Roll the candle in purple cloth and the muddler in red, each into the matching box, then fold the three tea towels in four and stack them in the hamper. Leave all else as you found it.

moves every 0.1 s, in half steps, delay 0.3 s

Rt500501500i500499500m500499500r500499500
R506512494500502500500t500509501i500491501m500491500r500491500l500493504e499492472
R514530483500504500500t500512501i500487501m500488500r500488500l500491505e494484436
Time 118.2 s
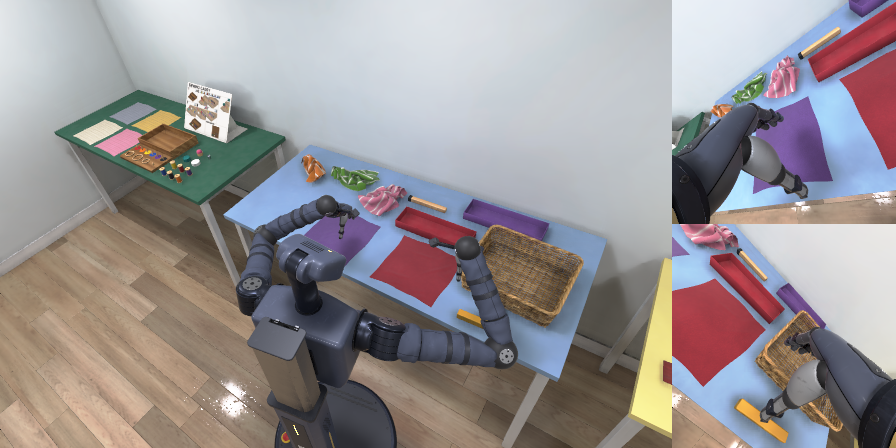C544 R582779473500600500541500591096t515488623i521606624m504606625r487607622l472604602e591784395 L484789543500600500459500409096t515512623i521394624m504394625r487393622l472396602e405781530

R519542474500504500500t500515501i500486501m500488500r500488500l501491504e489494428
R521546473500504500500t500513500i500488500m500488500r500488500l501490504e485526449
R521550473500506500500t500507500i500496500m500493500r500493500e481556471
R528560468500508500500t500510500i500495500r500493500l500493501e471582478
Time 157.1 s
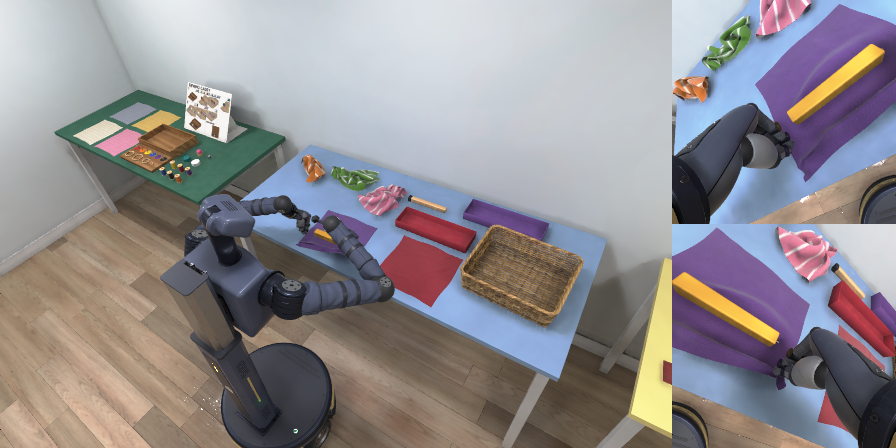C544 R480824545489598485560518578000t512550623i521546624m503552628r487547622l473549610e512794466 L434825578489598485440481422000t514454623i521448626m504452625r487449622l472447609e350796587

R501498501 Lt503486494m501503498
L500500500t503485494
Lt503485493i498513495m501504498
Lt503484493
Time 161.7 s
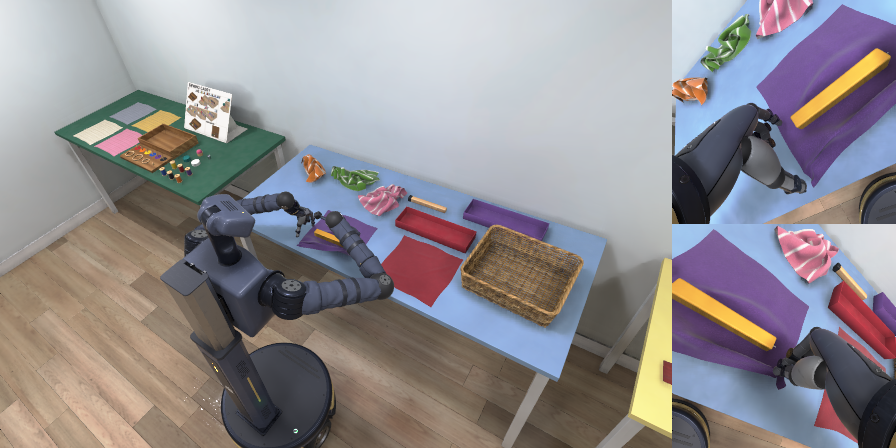C544 R481823547487598483560521577000t512550623i521546624m503552628r487547622l473549610e512793468 L436824579487598484441479422058t515503624i515403625m506456574r490460567l479461560e352795588

L490516482511502491500t500488500i500512500
L491518486511500491500t500491500i500505500
L493520487510500493500t500498500i500505500
L497520492507500493500t500498500
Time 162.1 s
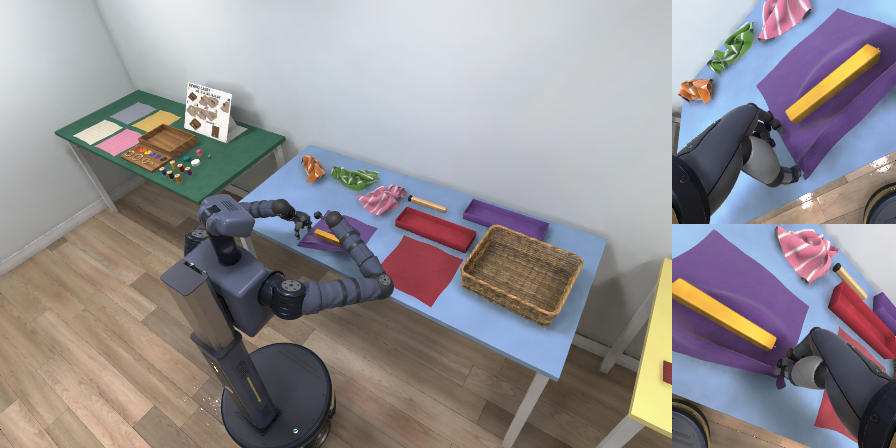C544 R481823547487598483560521577000t512550623i521546624m503552628r487547622l473549610e512793468 L433826575492599490439488421033t515487624i515421625m506456574r490460566l479461559e349797587

L499520496504500496500i500504500
L499520499503500497500t501492499i501509499m500500499r500500498l500500499
L499518499503500497500t500498500i500503500m500500501r500500499l500500501
Li500498500m500500501r500500501l500500501
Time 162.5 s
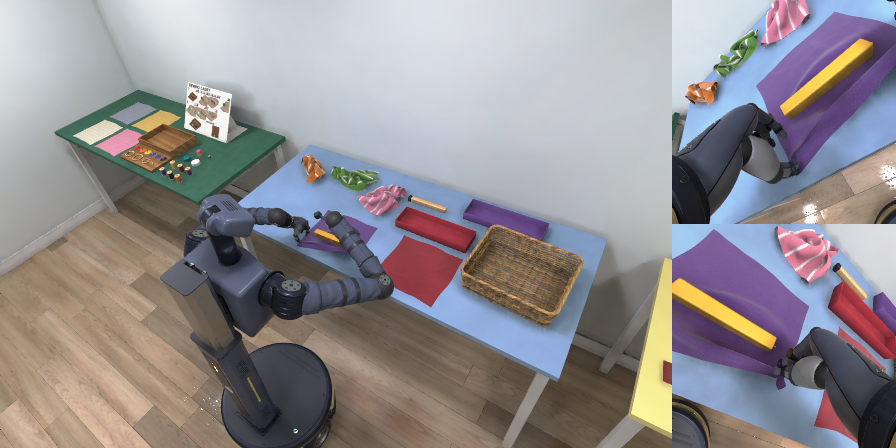C544 R481823547487598483560521577000t512550623i521546624m503552628r487547622l473549610e512793468 L432830573499600497439497421022t515479624i515428625m506456574r490460566l479461559e345801586

L501502499r500500501
Lt500502500
L500500500t500501500i499499500
hold
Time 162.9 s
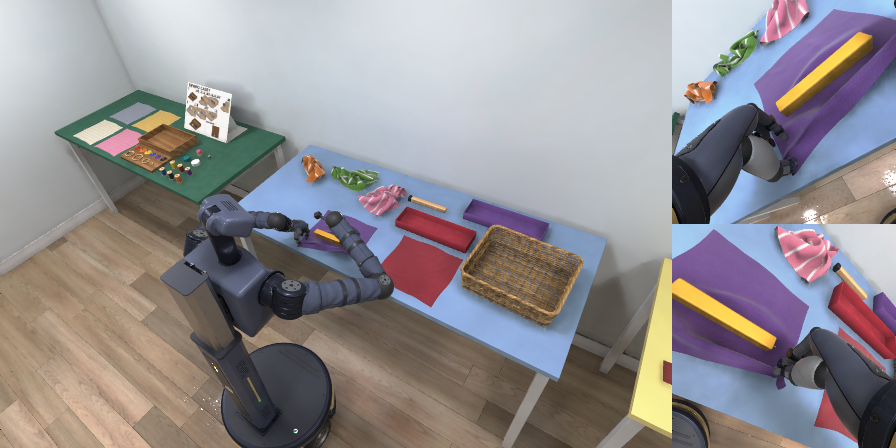C544 R481823547487598483560521577000t512550623i521546624m503552628r487547622l473549610e512793468 L432834573500600499439500421017t515476624i516432625m506457574r490460566l479461560e343802585

hold
hold
L499500501
hold
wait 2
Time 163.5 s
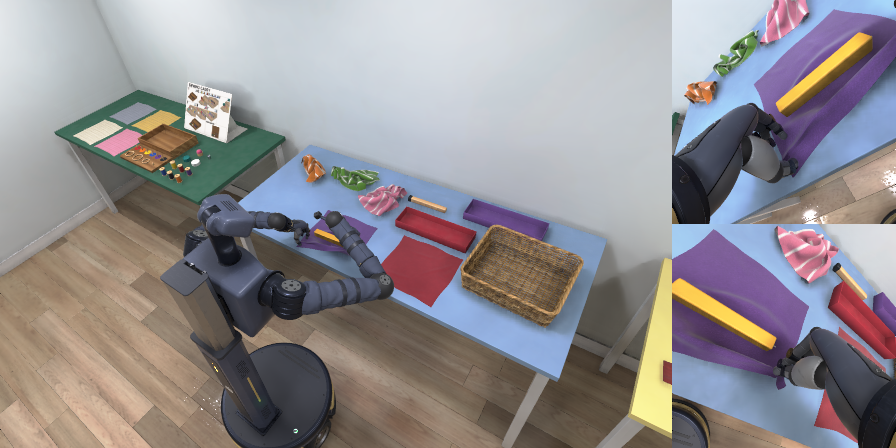C544 R481823547487598483560521577000t512550623i521546624m503552628r487547622l473549610e512793468 L432834573500600499439500421020t515477624i515429625m506456574r490460566l479461560e344802585

L501502499503500500500e503494503
L501502499506500500500
L500500497504500499500
hold
hold
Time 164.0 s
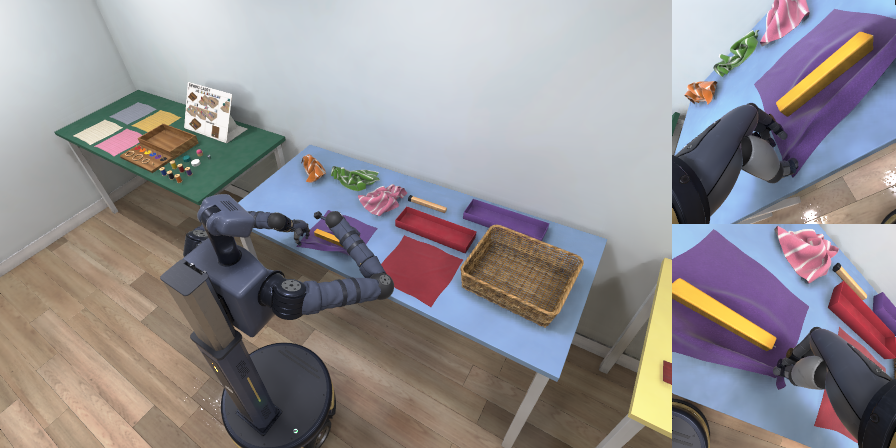C544 R481823547487598483560521577000t512550623i521546624m503552628r487547622l473549610e512793468 L432834573500600500439500421020t515477624i515429625m506456574r490460566l479461560e344802585

hold
L500502500
L500506500
L500508500
L500510500
hold
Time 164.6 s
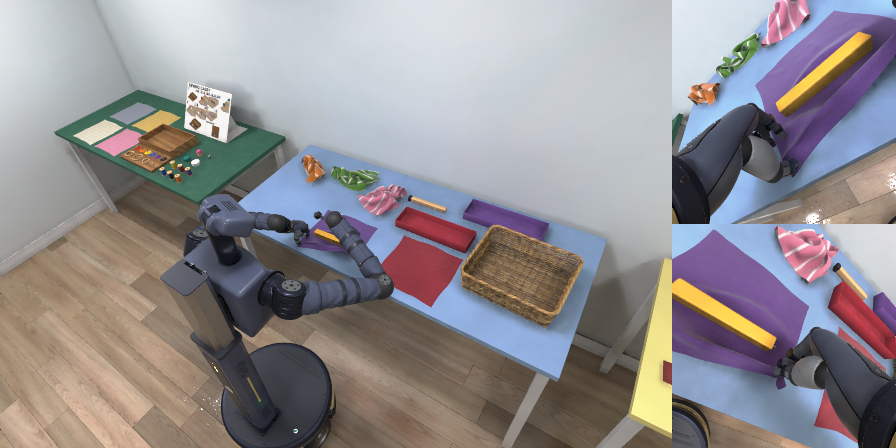C544 R481823547487598483560521577000t512550623i521546624m503552628r487547622l473549610e512793468 L432834573501600502439502421020t515477624i515429625m506456574r490460566l479461560e344802585

L499508501
L499506501
hold
hold
Lt500495500i500505500
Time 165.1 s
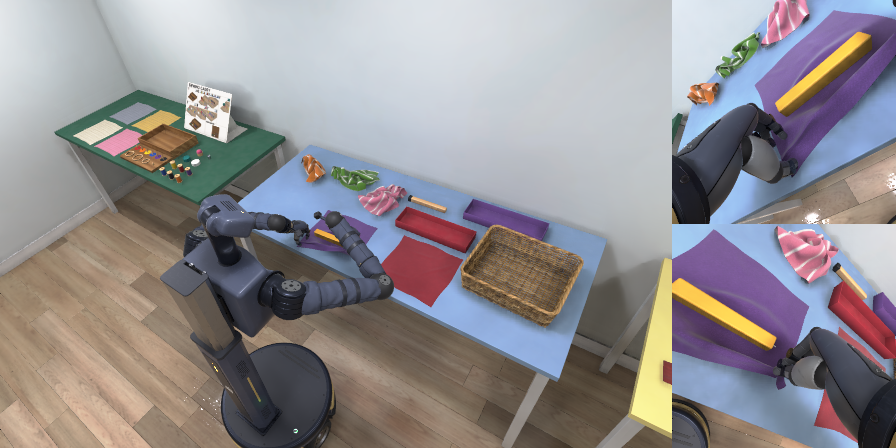C544 R481823547488598483560521577000t512550623i521546624m503552628r487547622l473549610e512793468 L432834573501600501439502421019t515477624i515429625m506456574r490460566l479461560e344802585

hold
Li500505500
Lt500496500i500505500
L501508501t500496500i500505500
Lt500496500i500506500
Lt501496500i501506500
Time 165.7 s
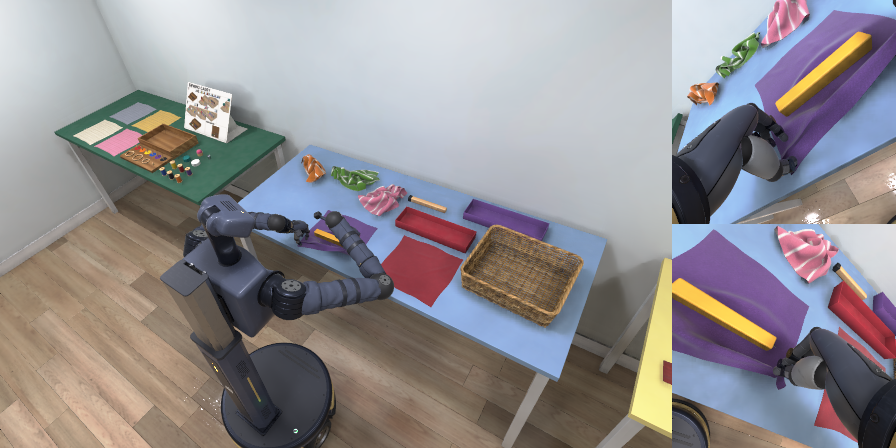C544 R481823547488598483560521577000t512550623i521546624m503552628r487547622l473549610e512793468 L432834572501600502439502421014t515474624i515434625m506457574r490460566l479461560e344802585

L499506501t501495500i501506500
Li501506500
Lt500495500i500506500
Lt500495500i500506499
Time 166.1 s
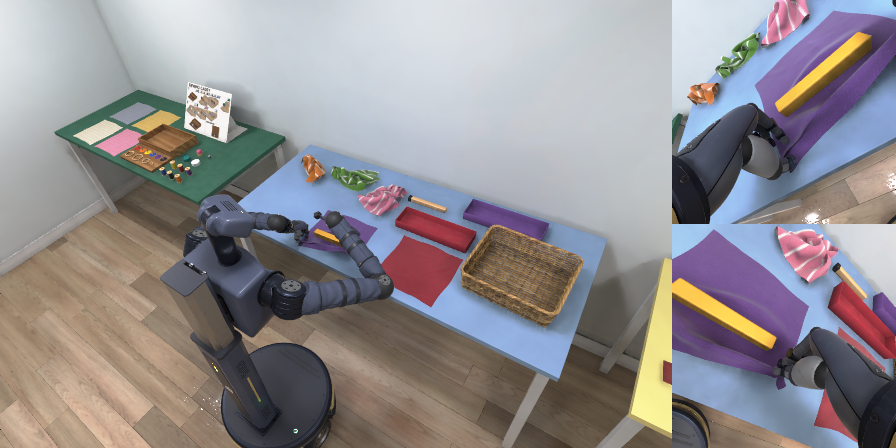C544 R481823547488598483560521577000t512550623i521546624m503552628r487547622l473549610e512793468 L432834572501600502439502421008t514471624i516440626m506457574r490460566l479461560e344802585

Lt500495500i501507498
L500508500t500495500i501506498
Lt500495500
Lt500494500
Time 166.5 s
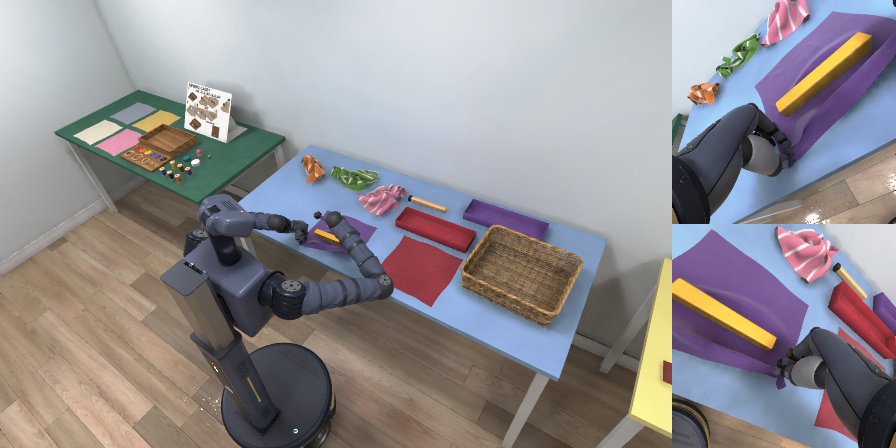C544 R481823547488598483560521577000t512550623i521546624m503552628r487547622l473549610e512793468 L432834573501600502439502421000t515466624i516447626m506457574r490460566l479461560e344802585

Lt501492500
Lt501491499
Lt501495499
Lt501492497l500500499
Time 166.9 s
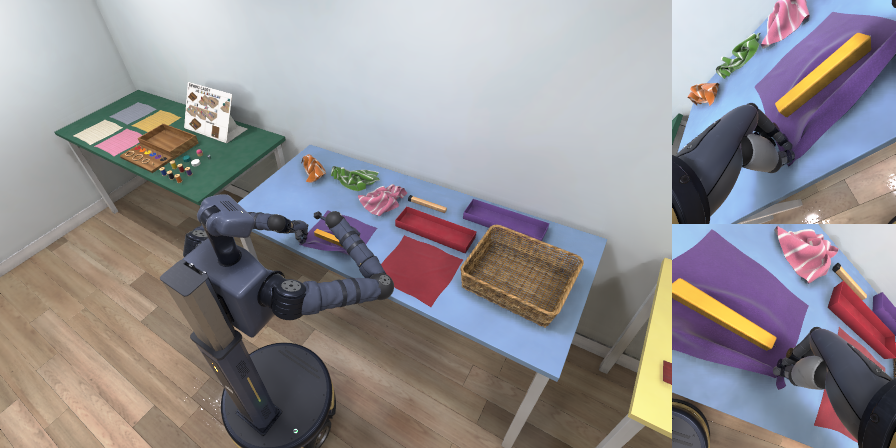C544 R481823547488598484560521577000t512550623i521546624m503552628r487547622l473549610e512793468 L432834572501600502439502421000t514464625i517450625m506457574r490460566l479461560e344802585

Lt502485495i501509497m500500497r500500497l500500498
Lt503479492i503515494l501500497
L501500501t503480492i503516493m500500497r500500497
L500500503499500501500t503480492i503517492m500500497r500500497l501500497
L499500504497500503500m500500497r500500497
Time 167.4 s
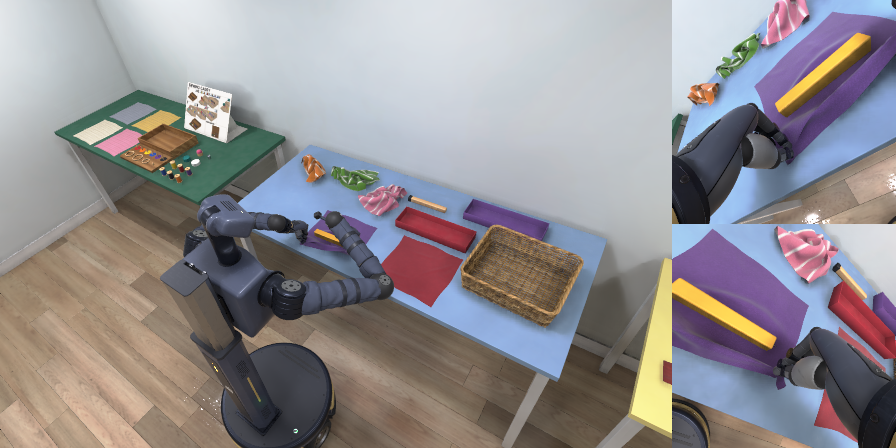C544 R481823547488598483560521577000t512550623i521546624m503552628r487547622l473549610e512793468 L432834572501600502439502421000t514460625i517450625m506456574r490460565l479461559e344802585

L497494503497500503500m500500497r500500497l500500498
L499488501497500503500i502516493m500500497r500500497l500500498
L500484503494500503500m500500497l500500498
L501486504493500504500m500500497r500499498l500499498
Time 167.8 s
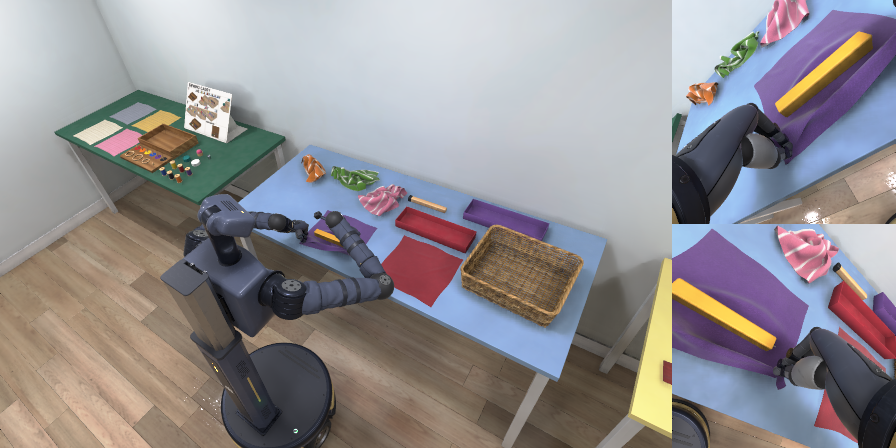C544 R481823547487598483560521577000t512550623i521546624m503552628r487547622l473549610e512793468 L432834573500600501439500421000t513458625i518451625m506456569r491460561l479461555e344802585

L502486507493500504500m500500497r499499498l500499498
L504484507496500504500m500499498
L504486507496500504500m500499498r499499499l500499499
L504488507493500504500t505483494i503515494r500498499
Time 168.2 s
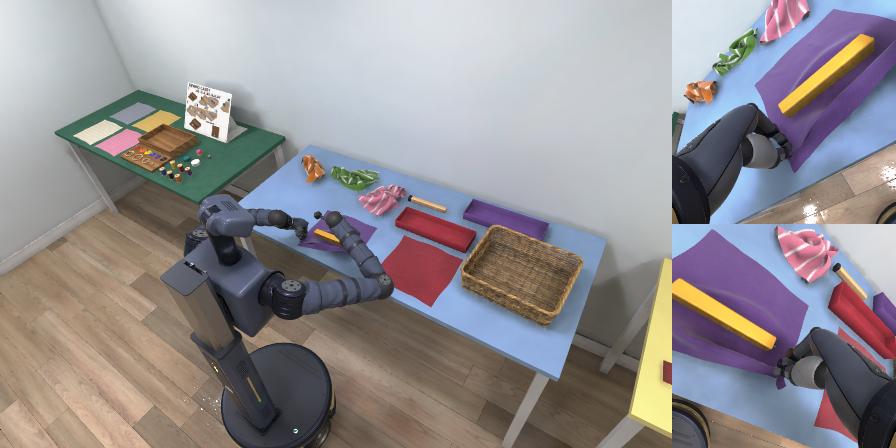C544 R481823547487598483560521577000t512550623i521546624m503552628r487547622l473549610e512793468 L432831573497600497439496421000t512458624i517450625m506456566r491460558l479460553e345800586

L504488510493500504500
L504490510496500504500t504485495i502513495m500500501
L504492510497500503500t503492498i501506498m500500502r500500501l500500501
L504494507497500503500t503496499i500501500m500501505r500501504l501501503
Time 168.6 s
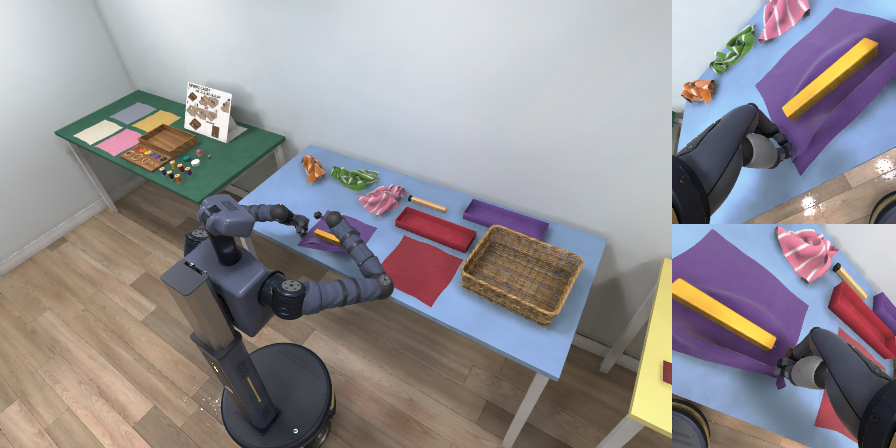C544 R481823547487598483560521577000t512550623i521546624m503552628r487547622l473549610e512793468 L433828575494600493439490421000t512458624i517450625m506455563r490459557l478459551e347798587

L501496504t503497499i500499500m500501506r500501506l501501505
Lt503493498i501503499m500501506r500501506l501501505
Lt502495499i500501500m500500504
L500500500t502496499i500499500m500500503r500501503l500501502
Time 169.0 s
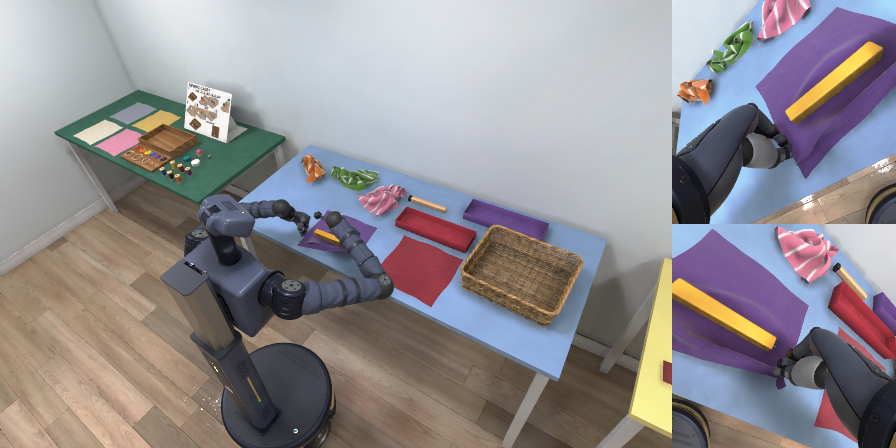C544 R481823547487598483560521577000t512550623i521546624m503552628r487547622l473549610e512793468 L434827577491599490439487422000t512460625i517450625m506456565r490458558l478459553e349797587

Lm500500503l500501502
Lt502495499i500501500
Lt502496499i500499500r500500501l500500501
Lt502495499i499500500
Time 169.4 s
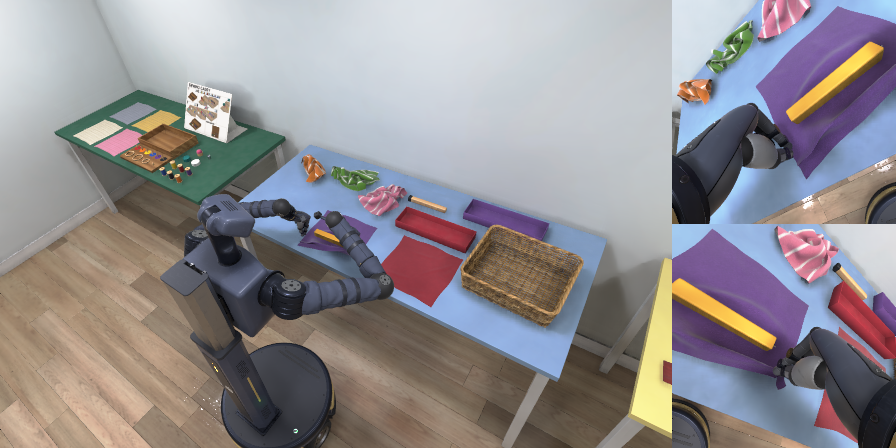C544 R481823547487598483560521577000t512550623i521546624m503552628r487547622l473549610e512793468 L434826577491599490439486422000t513460625i517450625m506457572r490460564l479461558e349797587

Lt503481493i502516493m500500497r500499498l500499498
Lt503479492i503519492r500500498l501500498
L499504496503500497500t503490495i499511495m500500498r500500498
L497510489507500493500t503514501i494490501m500500502r500500501l500500501
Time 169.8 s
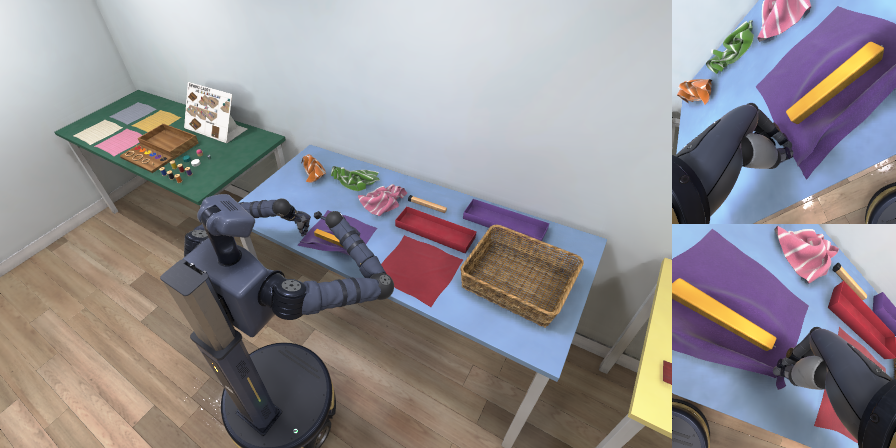C544 R481823547487598483560521577000t512550623i521546624m503552628r487547622l473549610e512793468 L434826577491599490440486422000t513460625i517448626m506457574r490460566l479461559e349797587

L494514486513500490500t505526503i497473503r500500502l500500502
L494518486514500488500t505529503i497469503m500500503
L497520489510500490500t504521502i497476502
L500522494507500493500i498491499r500500501
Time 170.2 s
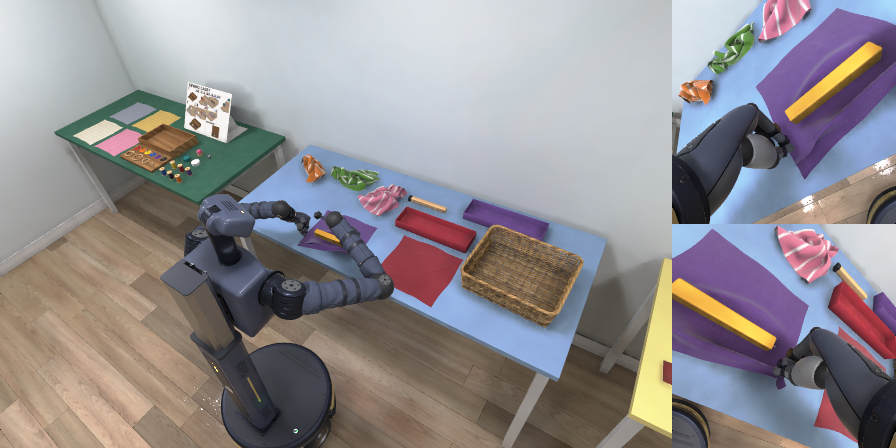C544 R481823547487598483560521577000t512550623i521546624m503552628r487547622l473549610e512793468 L434827576494599492439490421000t509454621i519455623m506457572r490460564l479461558e348798587

L501520499506500497500t501503500
L500516500
L500510500501500499500
hold
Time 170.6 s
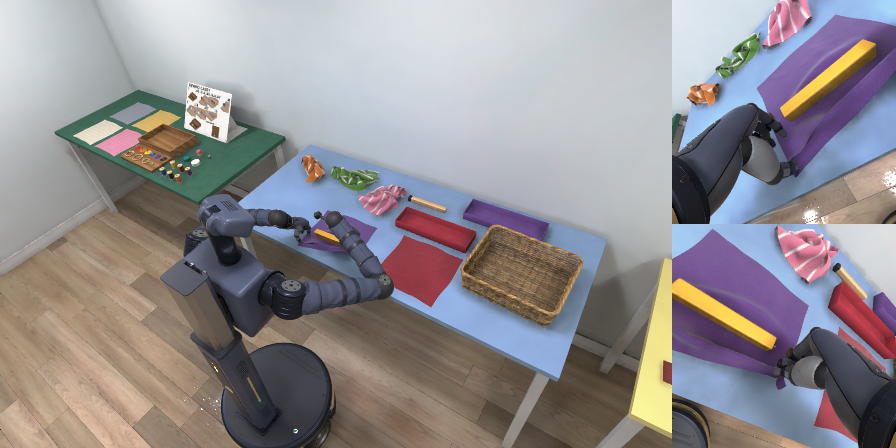C544 R481823547487598483560521577000t512550623i521546624m503552628r487547622l473549610e512793468 L433832574501600500439500421026t514481625i515425626m506457574r490460566l479461559e344801585

hold
L500500500
hold
L500502500
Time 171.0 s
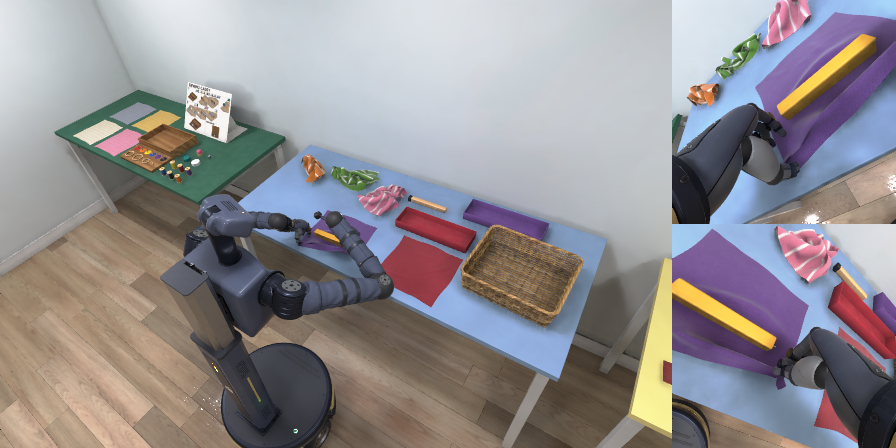C544 R481823547487598483560521577000t512550623i521546624m503552628r487547622l473549610e512793468 L433834574502600501439502421027t515483625i515424625m506457574r490460566l479461559e344802585

hold
L500504500
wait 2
Lt500496500i500502500
Li500503500
Lt501490498i501508499m500500498r500500498l500500499
Lt502484497i502514498m500500497r500500497l500500497
Lt502484497i502515497m500500497l501500497
L500502500t501491498i501509498m500500497r500500497
L500502500t499498500i499501500m500500497r500500497l501499498
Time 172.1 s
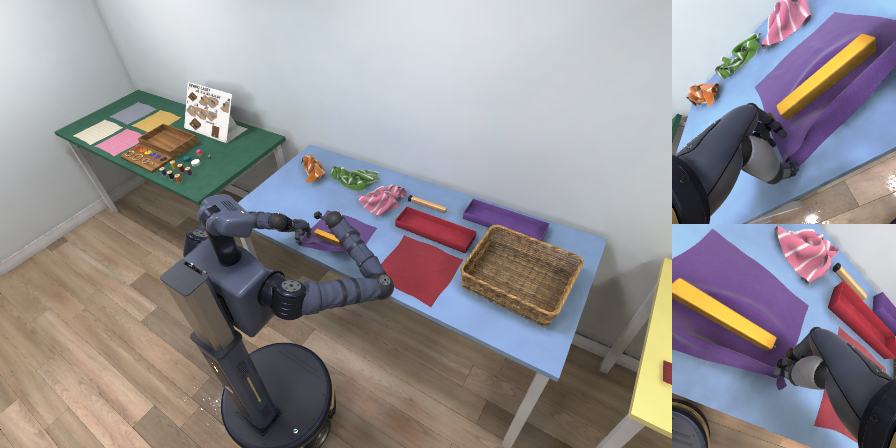C544 R481823547488598483560521577000t512550623i521546624m503552628r487547622l473549610e512793468 L433834574502600501439502421022t515479624i515428625m506457574r490460566l479461559e344803585

Lt499502501i499497501m500500497l500500498
Lt499504502i499496502m500500497r500500497l500500498
Lm500500497r500499498l500499498
Li499498501m500499499l500499499
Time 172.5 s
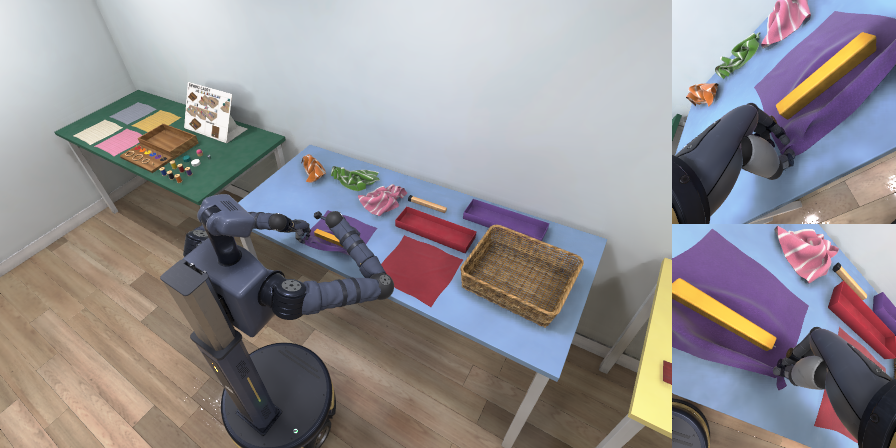C544 R481823547487598483560521577000t512550623i521546624m503552628r487547622l473549610e512793468 L433835574502600501439502421001t516464621i517441623m506457570r490460562l479461556e344803585

Lm500499501r499499501l500499501
L499504499t499503501i499498500m500500502l500500502
Lt499506502i499497501m500500502r500500503l501501502
Lt499508502i499495501m500500502r500500504l500502503
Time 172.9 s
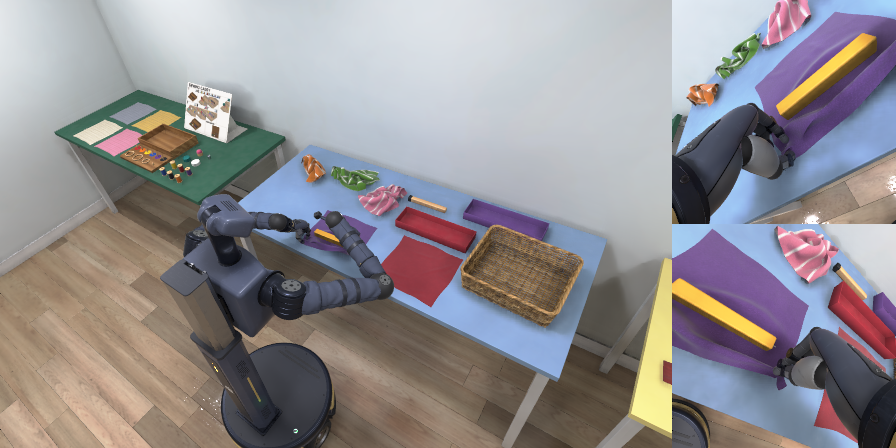C544 R481823547488598483560521577000t512550623i521546624m503552628r487547622l473549610e512793468 L433834574502600502439502421005t516466623i516437624m506456567r490459560l479460554e344803585

Lt500509502i500496501m500500502l500502503
Lt500509501i500497500m500500502r500500502
Lt500510501m500500502r500500502l500500502
L499508499t500510501m500500502
Lm500500502r500501501
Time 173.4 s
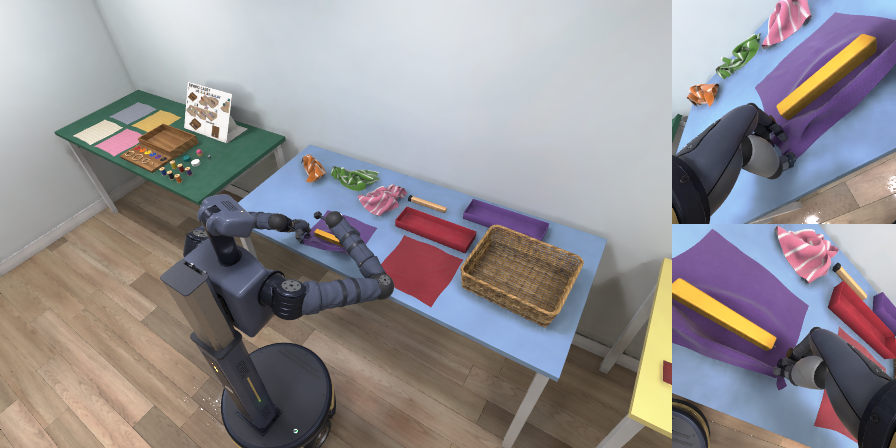C544 R481823547488598483560521577000t512550623i521546624m503552628r487547622l473549610e512793468 L433834574502600502439502421010t515469624i515432625m506456569r490459564l479461557e344803585

Lt500508501i500501500m500500502
Lt500508501i500501500m500500502
Lm500500502
Lt500503501i500502500
Lt500496500i501506499m500500499r500500499l501499499
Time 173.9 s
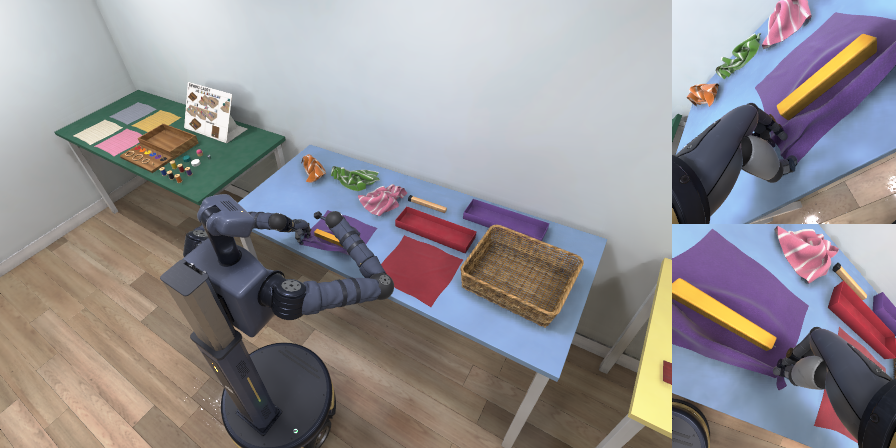C544 R481823547487598483560521577000t512550623i521546624m503552628r487547622l473549610e512793468 L433834574502600501439502421016t515475624i515431625m506457573r490460566l478461559e344803585

Lt500491499i501510498m500500497r500500497l501499497
hold
Lt501487497i501511497m500500497r500500497l501500497
Lt501487497i501510497m500500497r500500497l500500498
Lm500500497l500500498
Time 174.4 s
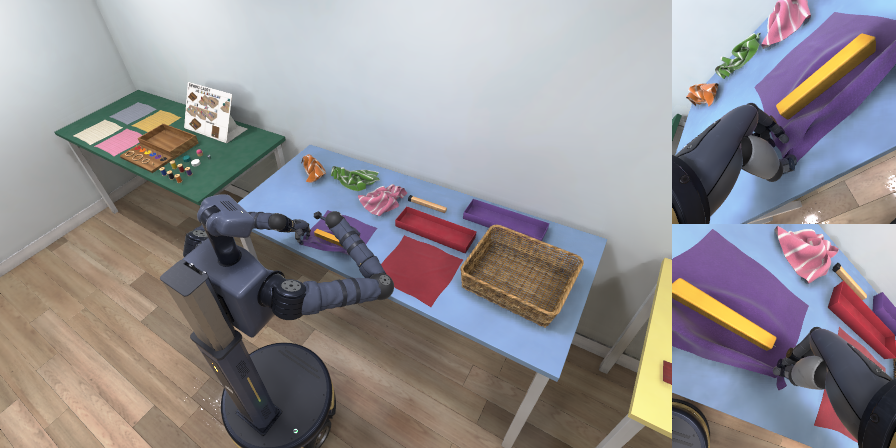C544 R481823547488598483560521577000t512550623i521546624m503552628r487547622l473549610e512793468 L433834574502600501439502421008t515470623i516439624m507457572r490460564l479461557e344803585

L500506500t500497500i500502500m500500497r500500497l500500498
Lt500500501i500500501m500500497l500499498
Lt500502501i500499501m500500497r500499497l500499498
Lt500503501i500498501m500499498r500499499
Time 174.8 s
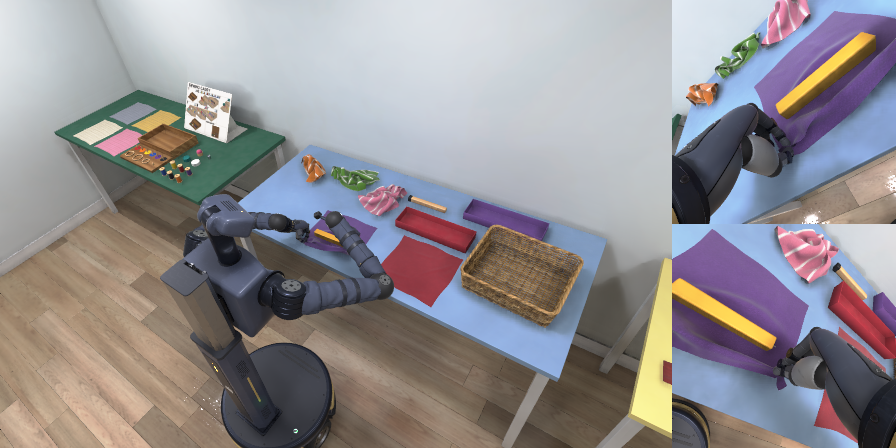C544 R481823547488598483560521577000t512550623i521546624m503552628r487547622l473549610e512793468 L433835574502600501439502421000t516461622i517446622m507457568r490460561l479460555e343803585

Lm500499500r499498500l500499500
Lt500504501i499497501m500500502r499499501l500500501
Lt500504502r500500501
Lt500505502i499495502m500500502r500501504l501502503
L499506501t500506502i499494502m500502505l500501503
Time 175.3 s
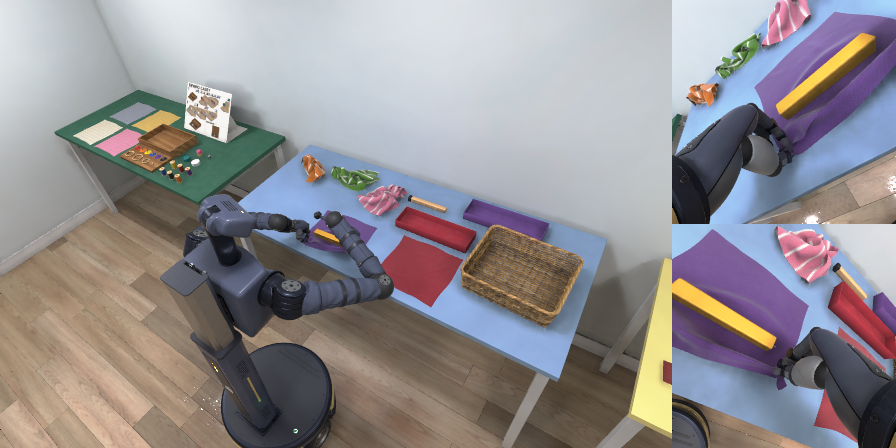C544 R481823547488598483560521577000t512550623i521546624m503552628r487547622l473549610e512793468 L433835574502600502439503421000t515461622i517445623m507456565r490459558l478459553e343803584

Lt499507502m499500507r500500503
Lt499507502i499495501r500500502l500500502
L499508499t499507502i499495501r500500502
Lt499508502i499495501m500500501r500500502l501500502
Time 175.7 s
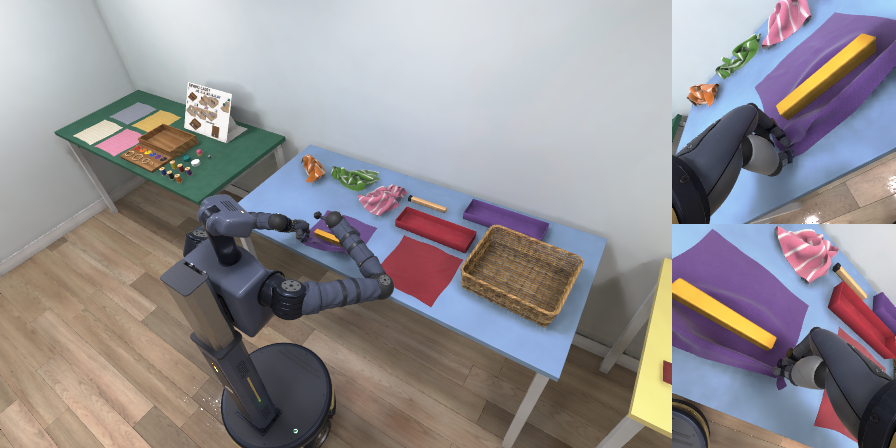C544 R481823547488598483560521577000t512550623i521546624m503552628r487547622l473549610e512793468 L433834574502600502439503421000t516463623i516442624m507457570r490460562l478461556e343803585

Lt499508502m500500501r500500502
Lt499509502r500500502l500500502
Lt499509502
Lt499499501i500504500
L499508499t500498501
Lt500497501i501506500
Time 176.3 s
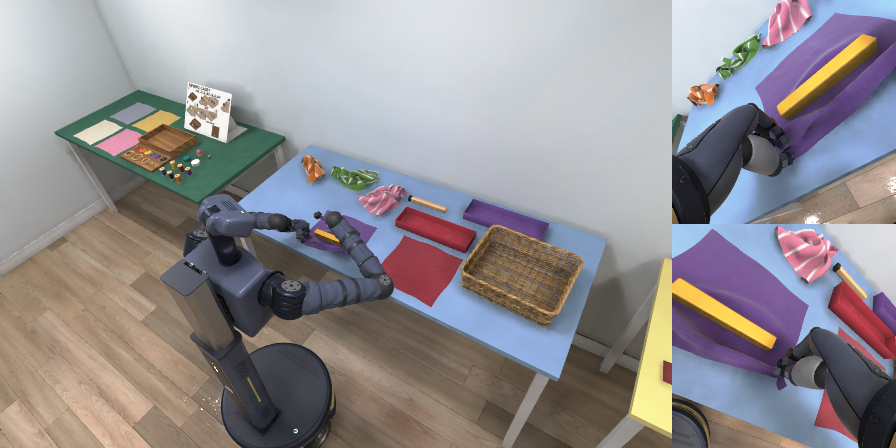C544 R481823547488598483560521577000t512550623i521546624m503552628r487547622l473549610e512793468 L434834574502600502439503421003t515465624i515438625m506456574r490460566l478461559e344803585

L499508501t500496500i501505500
Lt500495500i501505500
L500506503t500494500i501506500
Lt500493499i500505499
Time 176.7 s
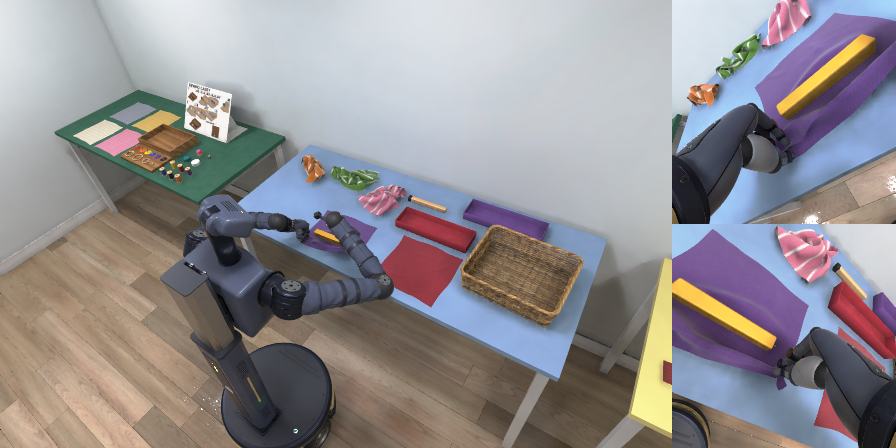C544 R481823547488598483560521577000t512550623i521546624m503552628r487547622l473549610e512793468 L433834574502600501439502421000t515463625i516442626m506456574r490460566l478461560e344803585

Lt500493499i501506498
L500506500t500494499i501507498
Lt501493497i501506498m500500499
L499504501t501489496i502511497m500500497r500500498l501500498
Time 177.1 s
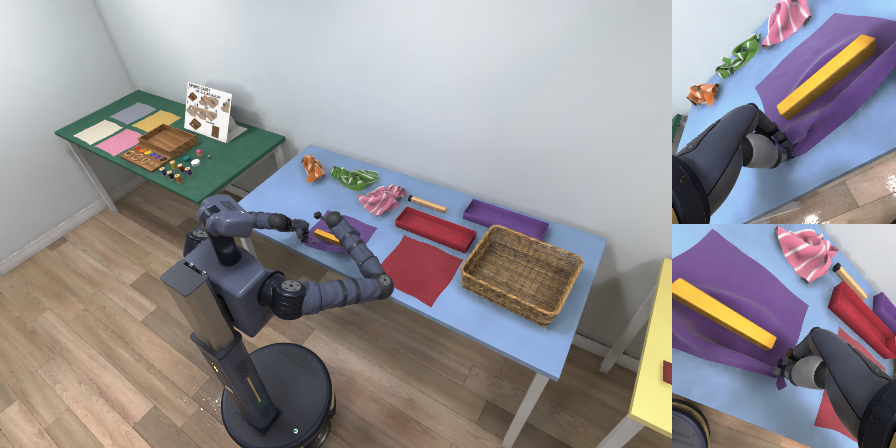C544 R481823547488598483560521577000t512550623i521546624m503552628r487547622l473549610e512793468 L433834574502600501439502421000t515461626i516446626m506456574r490460566l478461560e344803585

Lt501485494i502514495r500500497
L500504500t501485495m500500497r500500497l501500497
L500504500m500500497r500500497
Lm500500497r500500497l501500498
Lm500500497r500500497l501500498
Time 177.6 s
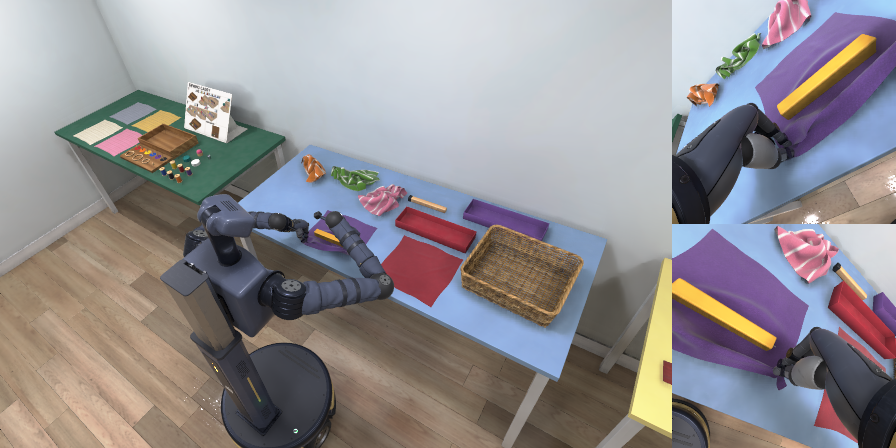C544 R481823547487598483560521577000t512550623i521546624m503552628r487547622l473549610e512793468 L433834574502600501439502421000t515460625i517447626m506456572r490460564l479461558e344803585

Lm500500497r500500497l500500498
L500500500m500500497l500500498
L500498500499500501500m500500497r500499497l500500498
L501496501497500503500m500500497l500499498
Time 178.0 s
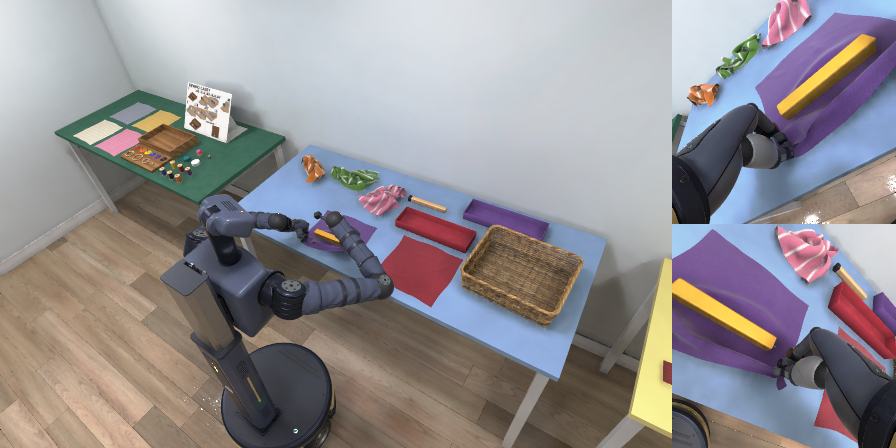C544 R481823547488598483560521577000t512550623i521546624m503552628r487547622l473549610e512793468 L433834574502600501439502421000t515460625i516447626m506456568r490460561l479461555e344803585

L500490503497500503500
L500486503496500504500m500499498r500499499l500499499
L500486503496500504500l500499499
L503486503494500503500r499499499
